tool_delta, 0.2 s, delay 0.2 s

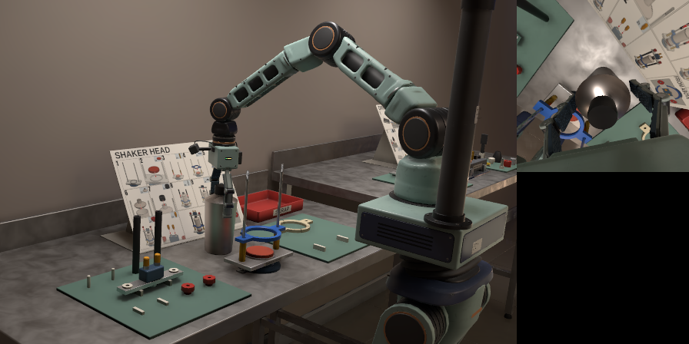R -74 499 1718, 1 100 -1, -35 1 94, 112. Base. Camera 619, 1 22 98, 100 -7 0

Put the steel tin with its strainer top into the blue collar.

R500500509499500500500 B500500500
